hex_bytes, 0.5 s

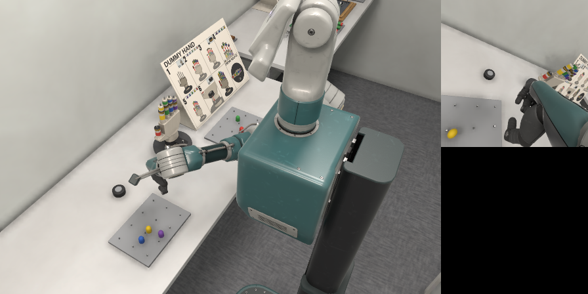R -193 929 743, -1 100 0, -51 -1 86, 17, tips 17 24 106, 17 70 108, 6 44 74, -10 40 66, -21 39 59. Base. Camera 1809, 0 71 70, 100 0 0

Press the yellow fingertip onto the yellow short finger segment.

AE6547A318077FA945D28800800800800800800800800800800800800800800800800800800
